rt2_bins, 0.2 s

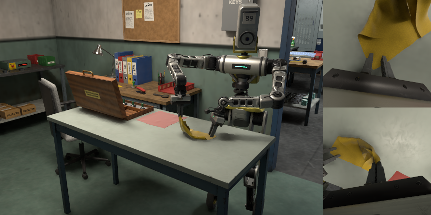R 512 -244 128, 0 0 -100, 57 -82 0, 2. L 447 -71 16, 18 -25 -95, -82 -57 -1, 22. Base. Camera 1953 414 680, -84 -45 -30, -47 88 -1

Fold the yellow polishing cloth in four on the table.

0 127 142 128 128 128 128 252 125 143 127 128 128 128 203 128 128 128
